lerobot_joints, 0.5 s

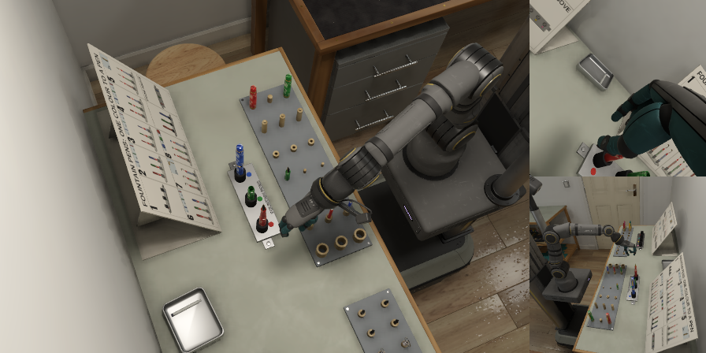R joints -10 4 8 98 -20 40 28, 526 125 1006, 9 0 -100, 100 1 9, 14, tips 13 21 105, 13 58 105, 5 37 62. Torso joints 432. Base. Camera 776 476 2148, -19 -39 -90, -92 38 3
{"j1.pos": -10.5, "j2.pos": 3.7, "j3.pos": 7.8, "j4.pos": 97.8, "j5.pos": -19.5, "j6.pos": 39.5, "j7.pos": 28.2, "grip.pos": 17, "thumb_x.pos": 12.7, "thumb_y.pos": 20.8, "thumb_z.pos": 104.7, "index_x.pos": 13.0, "index_y.pos": 57.8, "index_z.pos": 104.8, "middle_x.pos": 5.3, "middle_y.pos": 36.5, "middle_z.pos": 62.3, "t1.pos": 432.3, "forward.pos": 0.0, "left.pos": 0.0, "turn_left.pos": 0.0}

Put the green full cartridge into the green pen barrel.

{"j1.pos": -8.0, "j2.pos": -7.4, "j3.pos": 5.3, "j4.pos": 114.9, "j5.pos": -12.3, "j6.pos": 36.9, "j7.pos": 20.9, "grip.pos": 18, "thumb_x.pos": 12.8, "thumb_y.pos": 20.3, "thumb_z.pos": 104.0, "index_x.pos": 13.0, "index_y.pos": 57.9, "index_z.pos": 104.9, "middle_x.pos": 5.3, "middle_y.pos": 36.6, "middle_z.pos": 62.4, "t1.pos": 432.3, "forward.pos": 0.1, "left.pos": 0.0, "turn_left.pos": 0.0}
